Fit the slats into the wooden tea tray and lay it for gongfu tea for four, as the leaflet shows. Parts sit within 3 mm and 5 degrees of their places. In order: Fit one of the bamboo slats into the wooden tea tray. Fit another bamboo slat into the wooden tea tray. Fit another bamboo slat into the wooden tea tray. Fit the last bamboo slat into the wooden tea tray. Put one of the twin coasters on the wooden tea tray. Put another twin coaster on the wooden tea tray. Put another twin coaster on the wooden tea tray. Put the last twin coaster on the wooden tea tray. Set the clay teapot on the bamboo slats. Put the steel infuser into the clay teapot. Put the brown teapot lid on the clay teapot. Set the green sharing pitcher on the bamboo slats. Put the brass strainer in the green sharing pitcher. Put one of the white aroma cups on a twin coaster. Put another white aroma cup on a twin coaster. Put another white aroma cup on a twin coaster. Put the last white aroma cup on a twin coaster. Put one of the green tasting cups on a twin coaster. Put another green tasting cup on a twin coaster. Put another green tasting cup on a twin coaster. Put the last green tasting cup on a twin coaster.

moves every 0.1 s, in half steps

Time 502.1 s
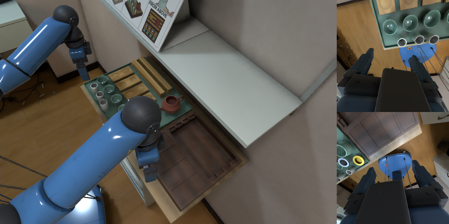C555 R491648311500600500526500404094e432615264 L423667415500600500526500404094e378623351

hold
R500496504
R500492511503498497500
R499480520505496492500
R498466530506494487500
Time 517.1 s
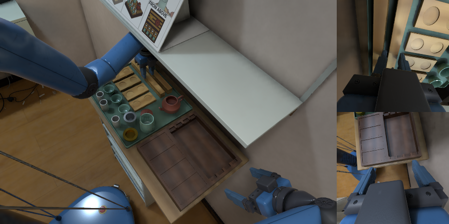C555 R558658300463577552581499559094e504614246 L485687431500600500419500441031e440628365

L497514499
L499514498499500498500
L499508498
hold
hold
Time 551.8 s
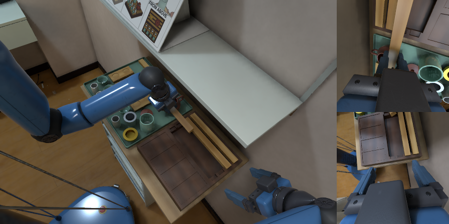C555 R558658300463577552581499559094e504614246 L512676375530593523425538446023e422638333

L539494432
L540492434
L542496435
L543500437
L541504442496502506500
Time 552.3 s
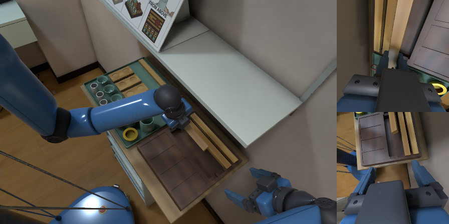C555 R558658300463577552581499559094e504614246 L524675357530593522425537446023e428637333

L536508448490502512500
L533512456485500518500
L531516463483500523500
L531518467482500526500
L529516470481500524500
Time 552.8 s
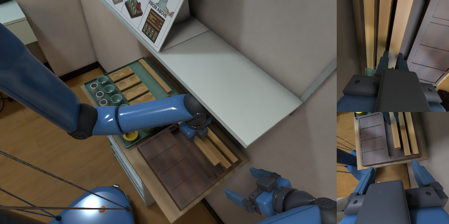C555 R558658300463577552581499559094e504614246 L533680346510599508419513442023e446633334

L525514474485500518500
L518514480490500514500
L510512488493500509500
L505510492
L503510497498500501500
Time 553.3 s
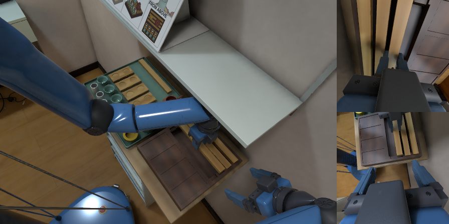C555 R558658300463577552581499559094e504614246 L537684342500600500419500442023e457629335

L501510497
hold
hold
hold
L500500500
hold
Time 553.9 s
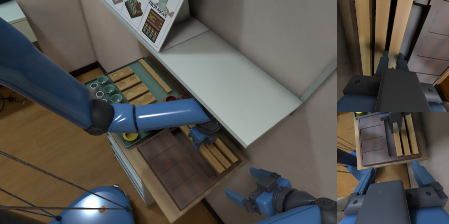C555 R558658300463576552581499559094e504614246 L537685342500600500419500442023e457629335

L502500499
hold
L502500499501500502500
hold
L500498500
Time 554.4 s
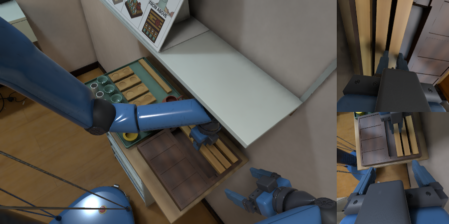C555 R559658300463576552581499559094e504614246 L538685342499600500419500442023e458628335

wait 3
L497500499
hold
L497502499
L498502501
L498502501
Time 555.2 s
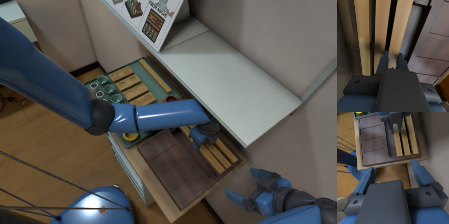C555 R558658300463576552581499559094e504614246 L537685342500600500419500442023e458628335

L498502501
L497504499
hold
L497504499
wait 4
L499500496
L499502496
L499502496497502499500
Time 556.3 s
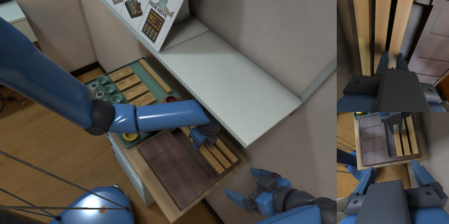C555 R558658300462577552581500559094e504614246 L537686342499600501419500442023e458628335

hold
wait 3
L500500496
L502500495
hold
hold
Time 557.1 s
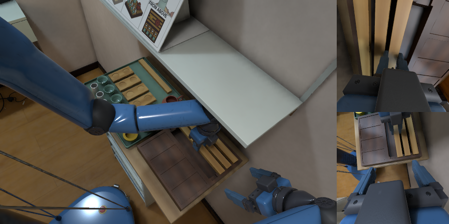C555 R558658300463577552581500559094e504614246 L538686342500600500419500442023e458628335

hold
hold
L499498496
hold
hold
hold
L497496499
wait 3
L497498497497500499514
L496498495497500499505
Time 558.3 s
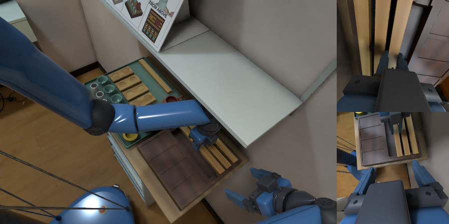C555 R559658300462576552581500559094e504614246 L537686342500600500419500442023e457629335

L494498496
hold
L499498498500500500500
hold
hold
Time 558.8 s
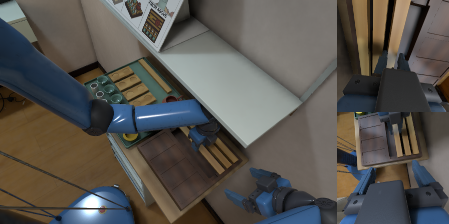C555 R558658300463577552581499559094e504614246 L537686342501600500419500442029e457629335

hold
hold
hold
hold
hold
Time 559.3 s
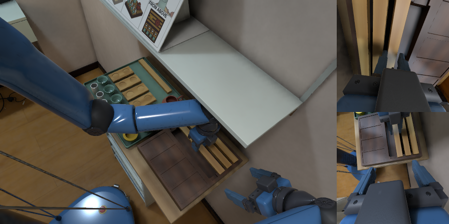C555 R558658300463577552581499559094e504614246 L537686342500600500419500442029e457629335

L497496499
L498494501
L500492500
L500492500
L500492500
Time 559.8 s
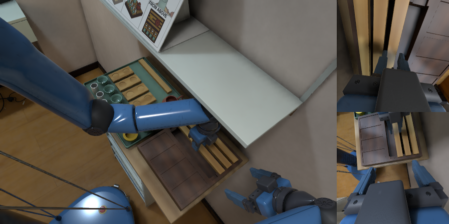C555 R558658300463576552581499559094e504614246 L537684341500600500419500442028e457629335

L500494500
L500496500
hold
hold
L497496503502500499500
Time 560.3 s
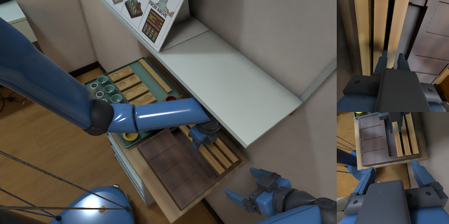C555 R558658300463576552581499559094e504614246 L537684342500600500419500442028e457629335

L495492508503500497504
L490490519504500494500
L484490531506498493500
L477488549509498490500
L468486563510500486508
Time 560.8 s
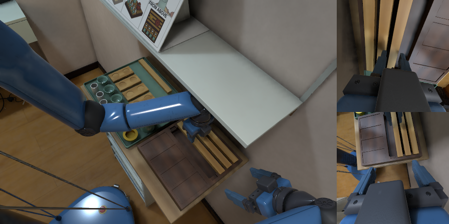C555 R559658300462576552581499559094e504614246 L533681351508600506419509442036e451632336

L463486573511500483500
L459486581512500485500
L460492583507500491500
L461498580503500497500
L463502578
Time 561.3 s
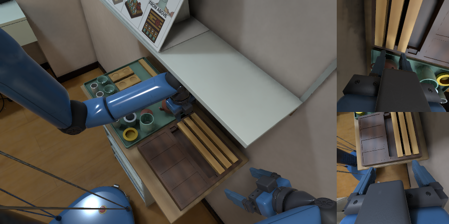C555 R558658300463576552581499559094e504614246 L522679373517598512421520443036e438635338

L464502575
L463498578
L461494580
L464496581
L466500583499500503500
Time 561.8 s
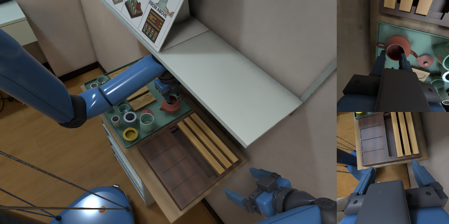C555 R558658300463576552581499559094e504614246 L511678395517598511421520443036e436635343

L466500581
L464502577499500503500
L467506574498500505500
L468508576496498508500
L471512577493498511500
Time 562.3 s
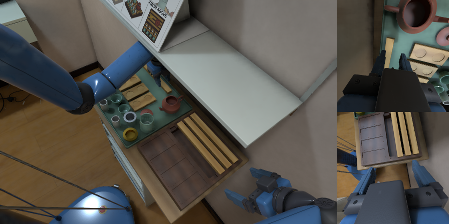C555 R558658300463576552581499559094e504614246 L502680416512599508420514442036e439633353

L471518577491500512500
L470522575492500514500
L471526571492500514500
L475528554493500511500
L479530535
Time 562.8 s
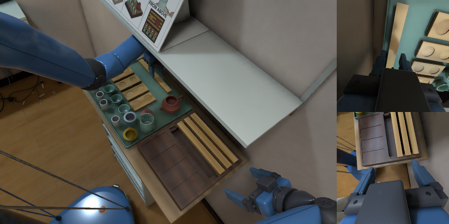C555 R559658300463577552581499559094e504614246 L495687434501600499419500441036e446624370

L486526520499500503500
L494518507
L498514501
L500512500
L501510502
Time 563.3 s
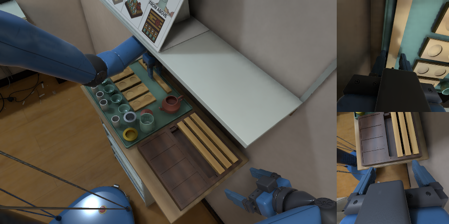C555 R558658300463576552581499559094e504614246 L493692436500600499419500441036e447623372

L501508502
hold
hold
L500504500500500500500
L500504500500500500495
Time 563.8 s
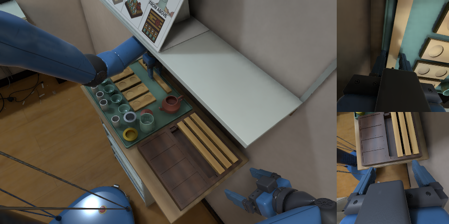C555 R558658300463576552581499559094e504614246 L494693436500600500419500441036e447623372

hold
hold
hold
hold
L498502501500500500495
hold
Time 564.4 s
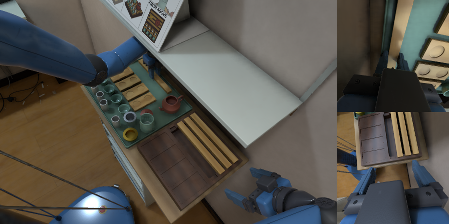C555 R559658300463577552581500559094e504614246 L494693436500600500419500441026e447623372

L499498498500500500495
hold
L500498500500500500495
hold
hold
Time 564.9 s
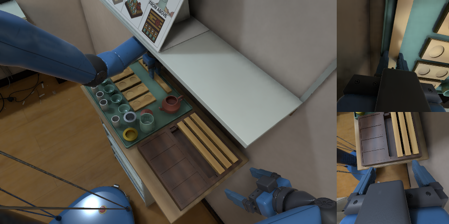C555 R558658300463577552581499559094e504614246 L493693436500600500419500441023e447623372

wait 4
L500498500
hold
hold
L499492498
L499484498
L499478498501500497500
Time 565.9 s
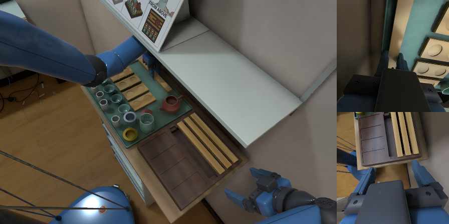C555 R558658300463577552581499559094e504614246 L493691436500600500419500441023e447623372

L499472498504500494500
L498470494510500486500
L498466490514500480500
L498464488515500477500
L498462490517500477500
